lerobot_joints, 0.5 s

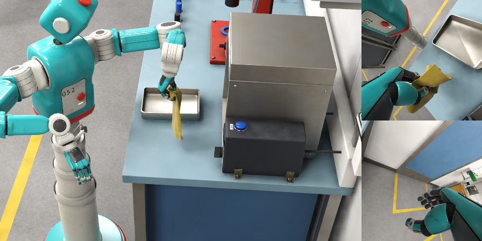R joints 116 61 -113 125 -120 65 -108, 359 -158 1000, 0 0 -100, 100 0 0, 34, tips 10 9 82, 14 52 83, 3 53 83, -8 53 80, -19 55 72. L joints 106 58 -80 102 106 -107 -85, 322 213 1071, 37 38 -85, 59 61 53, 0, tips 11 -31 80, 15 -39 83, 3 -37 82, -8 -32 81, -18 -33 72. Torso joints 381. Camera 1360 -719 2215, -55 51 -67, 67 75 2
{"right_j1.pos": 115.5, "right_j2.pos": 61.4, "right_j3.pos": -113.0, "right_j4.pos": 125.0, "right_j5.pos": -119.7, "right_j6.pos": 65.5, "right_j7.pos": -108.1, "right_grip.pos": 53, "right_thumb_x.pos": 9.7, "right_thumb_y.pos": 9.1, "right_thumb_z.pos": 82.0, "right_index_x.pos": 14.2, "right_index_y.pos": 52.4, "right_index_z.pos": 82.8, "right_middle_x.pos": 2.6, "right_middle_y.pos": 53.0, "right_middle_z.pos": 82.7, "right_ring_x.pos": -8.4, "right_ring_y.pos": 52.6, "right_ring_z.pos": 80.5, "right_little_x.pos": -18.5, "right_little_y.pos": 54.8, "right_little_z.pos": 72.4, "left_j1.pos": 105.9, "left_j2.pos": 57.8, "left_j3.pos": -79.9, "left_j4.pos": 102.3, "left_j5.pos": 106.0, "left_j6.pos": -107.3, "left_j7.pos": -85.4, "left_grip.pos": 0, "left_thumb_x.pos": 10.6, "left_thumb_y.pos": -30.9, "left_thumb_z.pos": 80.0, "left_index_x.pos": 15.1, "left_index_y.pos": -38.5, "left_index_z.pos": 83.4, "left_middle_x.pos": 3.1, "left_middle_y.pos": -36.5, "left_middle_z.pos": 82.0, "left_ring_x.pos": -8.3, "left_ring_y.pos": -31.8, "left_ring_z.pos": 80.7, "left_little_x.pos": -18.2, "left_little_y.pos": -32.7, "left_little_z.pos": 72.2, "t1.pos": 380.8}

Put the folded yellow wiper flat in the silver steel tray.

{"right_j1.pos": 115.5, "right_j2.pos": 61.3, "right_j3.pos": -113.0, "right_j4.pos": 124.9, "right_j5.pos": -119.8, "right_j6.pos": 65.5, "right_j7.pos": -108.1, "right_grip.pos": 54, "right_thumb_x.pos": 9.7, "right_thumb_y.pos": 8.9, "right_thumb_z.pos": 82.1, "right_index_x.pos": 14.2, "right_index_y.pos": 51.7, "right_index_z.pos": 82.8, "right_middle_x.pos": 2.6, "right_middle_y.pos": 53.1, "right_middle_z.pos": 82.7, "right_ring_x.pos": -8.3, "right_ring_y.pos": 52.0, "right_ring_z.pos": 80.5, "right_little_x.pos": -18.4, "right_little_y.pos": 54.8, "right_little_z.pos": 72.4, "left_j1.pos": 106.2, "left_j2.pos": 75.6, "left_j3.pos": -77.6, "left_j4.pos": 93.9, "left_j5.pos": 102.6, "left_j6.pos": -116.4, "left_j7.pos": -110.3, "left_grip.pos": 1, "left_thumb_x.pos": 11.7, "left_thumb_y.pos": -42.6, "left_thumb_z.pos": 74.0, "left_index_x.pos": 13.5, "left_index_y.pos": -27.7, "left_index_z.pos": 78.9, "left_middle_x.pos": 3.3, "left_middle_y.pos": -32.5, "left_middle_z.pos": 80.1, "left_ring_x.pos": -8.3, "left_ring_y.pos": -31.7, "left_ring_z.pos": 80.7, "left_little_x.pos": -18.1, "left_little_y.pos": -32.7, "left_little_z.pos": 72.2, "t1.pos": 380.9}
